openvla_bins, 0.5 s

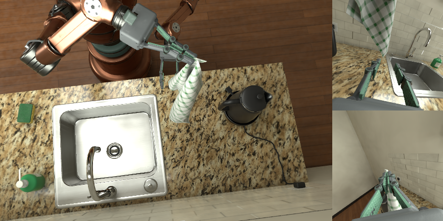R 59 -142 703, 87 49 8, -47 86 -17, 2. L 13 -121 1245, -4 100 -8, -100 -4 1, 49. Camera 2238, 0 -20 -98

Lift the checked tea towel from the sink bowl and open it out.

128 128 128 128 128 128 0 128 128 128 128 128 128 91
